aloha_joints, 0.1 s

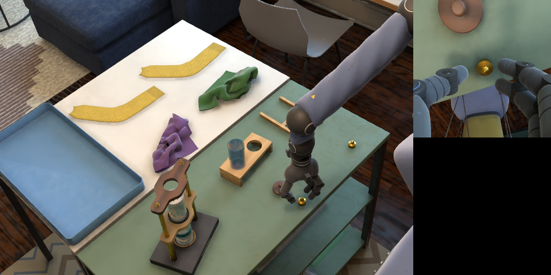R joints 107 30 -126 121 -59 0 -80, 605 -131 48, 0 0 -100, -24 -97 0, 38, tips 0 -31 177, 15 30 178, -15 30 178. Torso joints 680. Camera -234 614 1576, 60 -31 -73, -56 -82 -11
[1.866, 0.522, -2.207, 2.112, -1.031, -0.009, -1.400, 0.25, 0.000, -0.031, 0.177, 0.015, 0.030, 0.178, -0.015, 0.030, 0.178, 0.680]

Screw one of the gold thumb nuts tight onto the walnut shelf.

[1.857, 0.520, -2.208, 2.107, -1.027, -0.016, -1.402, 0.25, 0.000, -0.031, 0.177, 0.015, 0.030, 0.178, -0.015, 0.029, 0.179, 0.680]
